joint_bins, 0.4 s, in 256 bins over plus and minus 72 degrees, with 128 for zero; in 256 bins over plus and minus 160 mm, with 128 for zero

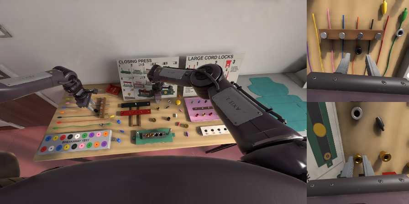R joints 82 -4 -126 42 -59 19 51, 584 -39 29, 0 0 -100, -100 -7 0, 21. L joints 92 53 -123 74 -59 10 27, 518 411 69, 0 0 -100, -100 -6 0, 38. Torso joints 797. Base. Head -2 56. Camera 128 1 695, 55 -2 -83, -3 -100 0

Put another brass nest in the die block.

128 129 129 130 128 127 128 1 128 128 128 128 128 128 128 87 128 128 128 128 128 128
